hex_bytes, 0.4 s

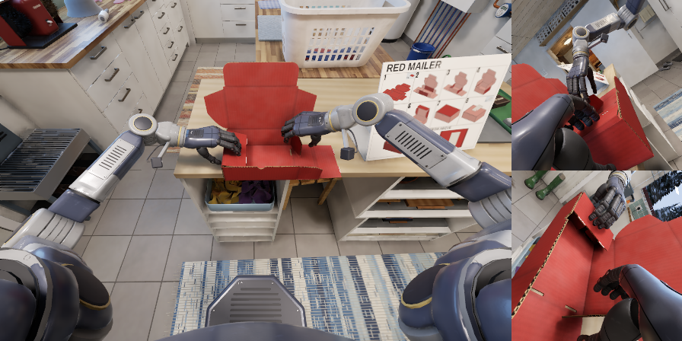R 142 452 442, -3 93 36, -98 -10 20, 67, tips 15 6 125, 21 87 126, 4 90 125, -13 90 122, -27 93 107. L -91 467 389, 53 85 6, -85 53 -6, 65, tips 15 -7 124, 21 -87 125, 4 -87 125, -12 -87 122, -27 -88 110. Base. Head 0 54. Camera 1425, 0 81 58, 100 0 0

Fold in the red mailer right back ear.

8467E98AF80080080073680081B8008007EC8008007D47FE8007CF8008017A4805800800800800800800797800800800800800800800800800800800800800800800800800800800800
